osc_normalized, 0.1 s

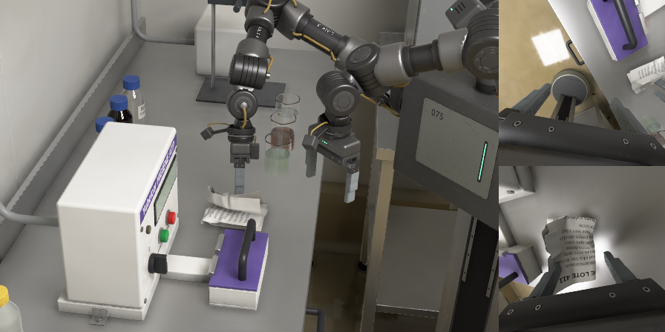R 464 -359 53, 22 29 -93, -57 -73 -37, 80. L 453 -61 219, 0 0 -100, 0 -100 0, 110. Camera 1494 998 1135, -53 -68 -51, -80 60 3

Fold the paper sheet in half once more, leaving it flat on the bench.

[-0.013, -0.012, 0.061, -0.074, 0.055, 0.000, -0.45, 0.000, 0.000, 0.000, 0.000, 0.000, 0.000, -1.00]
